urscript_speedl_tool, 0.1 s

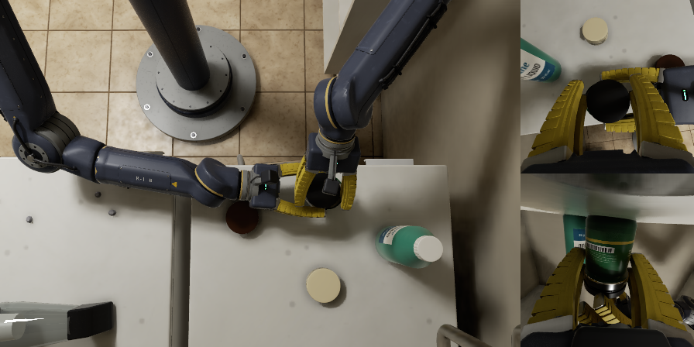R 131 865 72, 99 14 -7, 7 0 100, 69. L 124 827 53, -5 79 -61, -100 0 7, 72. Camera 934, 0 99 13, 100 0 0

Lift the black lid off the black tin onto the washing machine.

speedl(in_tool([0.000, 0.000, 0.000, 0.00, 0.00, 0.00]), a=5) # right
rq_move(116) # right
speedl(in_tool([0.003, -0.001, -0.015, 0.00, 0.00, 0.00]), a=5) # left
rq_move(112) # left
